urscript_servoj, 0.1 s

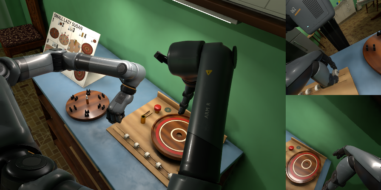R joints 66 80 -29 99 -101 90 -147, 557 -242 337, 0 0 -100, 100 0 0, 96, tips 17 -13 122, 29 106 123, 6 107 125, -18 107 121. L joints 61 41 -54 101 112 -102 -88, 447 46 74, 0 0 -100, 95 32 0, 6, tips 16 -30 123, 25 -62 125, 6 -44 70, -13 -40 62. Torso joints 630. Base. Camera 126 -526 776, 47 59 -65, 80 -60 4
servoj([1.1500, 1.3947, -0.5111, 1.7335, -1.7598, 1.5670, -2.5730]) # right
rq_move(0) # right
set_thumb([0.017, -0.013, 0.122]) # right
set_index([0.029, 0.106, 0.123]) # right
set_middle([0.006, 0.107, 0.125]) # right
set_ring([-0.018, 0.107, 0.121]) # right
servoj([1.0729, 0.7142, -0.9370, 1.7584, 1.9499, -1.7780, -1.5417]) # left
rq_move(239) # left
set_thumb([0.016, -0.030, 0.123]) # left
set_index([0.025, -0.062, 0.125]) # left
set_middle([0.006, -0.044, 0.070]) # left
set_ring([-0.013, -0.040, 0.062]) # left
set_torso([0.630])
set_base([0.000, 0.000, 0.0000])

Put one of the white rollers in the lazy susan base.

servoj([1.1531, 1.3919, -0.5126, 1.7335, -1.7618, 1.5694, -2.5714]) # right
servoj([1.1571, 0.8438, -0.9928, 1.7970, 2.0736, -1.8050, -1.6558]) # left
rq_move(255) # left
set_thumb([0.019, -0.044, 0.119]) # left
set_index([0.024, -0.048, 0.119]) # left
set_middle([0.006, -0.044, 0.068]) # left
set_ring([-0.013, -0.040, 0.060]) # left
set_base([0.000, 0.000, 0.0003])
